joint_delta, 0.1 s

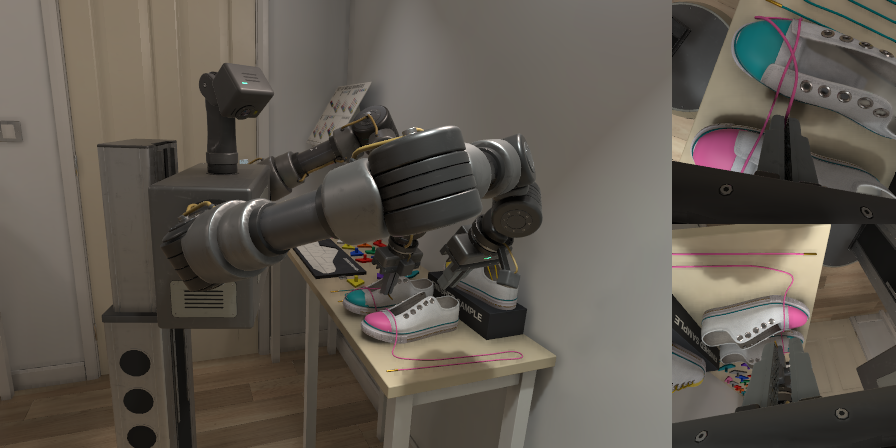R joints 120 38 -109 97 -58 52 49, 498 -172 213, -25 54 -81, -91 -42 0, 12. L joints 120 -5 -119 102 -71 36 -57, 433 74 92, -15 31 -94, 91 42 0, 2. Torso joints 610. Base. Camera 228 -906 507, 7 97 -25, 100 -6 4

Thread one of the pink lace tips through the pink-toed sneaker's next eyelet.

L491483491482496501495498
